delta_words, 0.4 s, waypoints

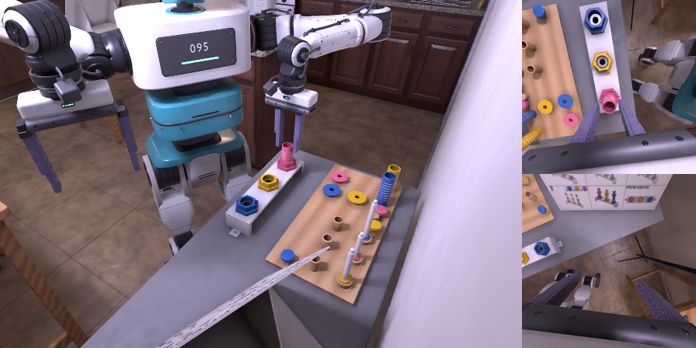R -309 379 478, 0 100 0, -89 0 -46, 128. L 76 507 771, 0 100 0, -84 0 55, 44. Base. Camera 626, 0 62 78, 100 0 0

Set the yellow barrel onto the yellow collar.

R right 0 L right 44 up 32 near 11 ccw 8 B500500500
